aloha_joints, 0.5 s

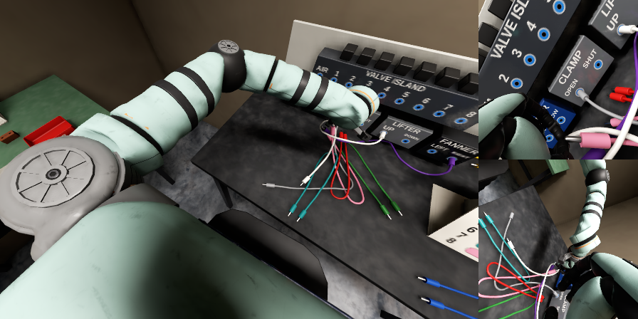R joints 18 143 -15 131 -12 35 78, 363 -272 292, 33 -8 -94, 25 97 0, 13, tips 14 22 90, 14 58 91, 5 36 62. L joints 92 22 -87 81 70 -91 107, 575 -25 116, 15 19 -97, -99 10 -13, 0, tips 15 -31 91, 16 -43 93, 6 -38 53. Torso joints 278. Base. Head 30 56. Camera 99 33 539, 41 28 -87, 50 -87 -5
[1.608, 0.389, -1.514, 1.417, 1.221, -1.589, 1.873, 0.00, 0.015, -0.031, 0.091, 0.016, -0.043, 0.093, 0.006, -0.038, 0.053, 0.309, 2.504, -0.264, 2.293, -0.205, 0.609, 1.368, 0.16, 0.014, 0.022, 0.090, 0.014, 0.058, 0.091, 0.005, 0.036, 0.062, 0.278, 0.000, 0.000, 0.000, 0.522, 0.977]

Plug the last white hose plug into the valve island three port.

[1.609, 0.396, -1.514, 1.430, 1.214, -1.592, 1.878, 0.00, 0.017, -0.046, 0.081, 0.019, -0.028, 0.080, 0.006, -0.037, 0.053, 0.309, 2.505, -0.264, 2.294, -0.204, 0.608, 1.368, 0.16, 0.014, 0.022, 0.090, 0.014, 0.058, 0.091, 0.006, 0.036, 0.062, 0.278, 0.000, 0.000, 0.000, 0.522, 0.977]
